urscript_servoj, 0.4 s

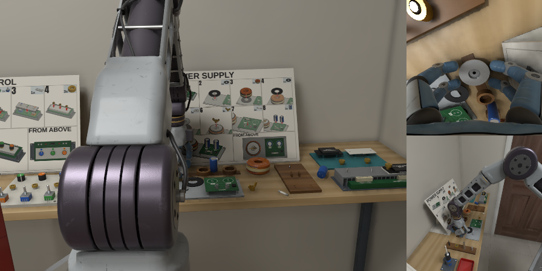R joints -30 48 89 -1 42 16, 840 311 11, 1 -1 -100, 97 25 1, 52, tips 19 -34 133, 18 34 133, -18 34 133, -18 -34 133. Torso joints 380. Base. Camera -15 -300 476, 81 49 -32, 51 -86 -2
servoj([-0.5215, 0.8446, 1.5516, -0.0198, 0.7411, 0.2803])
rq_move(150)
set_thumb([0.019, -0.034, 0.133])
set_index([0.018, 0.034, 0.133])
set_middle([-0.018, 0.034, 0.133])
set_ring([-0.018, -0.034, 0.133])
set_torso([0.380])
set_base([0.000, 0.000, 0.0000])

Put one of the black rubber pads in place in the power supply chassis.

servoj([-0.5214, 0.8148, 1.5492, -0.0191, 0.7734, 0.2793])
set_thumb([0.018, -0.034, 0.132])
set_middle([-0.018, 0.035, 0.133])
set_base([0.000, 0.000, 0.0002])
